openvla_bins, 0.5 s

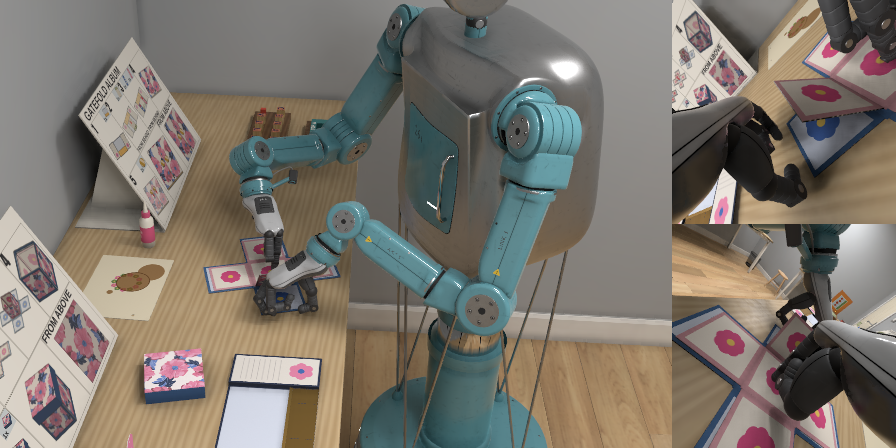R -125 80 1777, 2 94 34, 25 32 -91, 0, tips 21 44 80, 17 48 125, 6 44 75. L -91 170 1659, -4 90 44, 97 -7 23, 24, tips 16 -19 107, 17 -73 108, 6 -43 74. Base. Camera 1040, 3 -84 -54

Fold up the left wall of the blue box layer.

128 128 128 128 128 128 0 128 128 128 128 128 128 128 128 128 125 131 135 130 126 128 44 129 125 127 129 130 127 128 128 126 128 128 128
